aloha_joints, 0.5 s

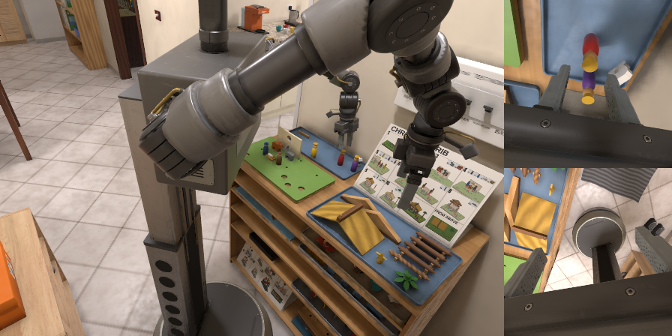R joints 133 -1 -136 98 -38 37 -165, 517 -60 410, 0 0 -100, -11 -99 0, 110. L joints 49 72 -69 77 -62 -1 51, 445 592 114, 13 -11 -98, 63 77 0, 44. Torso joints 932. Base. Camera 295 -686 862, -17 79 -59, 97 24 4
[0.859, 1.248, -1.203, 1.336, -1.077, -0.020, 0.897, 0.40, 2.323, -0.025, -2.377, 1.718, -0.661, 0.640, -2.874, 1.00, 0.932, 0.000, 0.000, 0.000]

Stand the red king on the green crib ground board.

[0.849, 1.212, -1.274, 1.260, -0.993, 0.007, 0.864, 0.40, 2.322, -0.026, -2.377, 1.715, -0.661, 0.642, -2.874, 1.00, 0.931, 0.000, 0.000, 0.000]
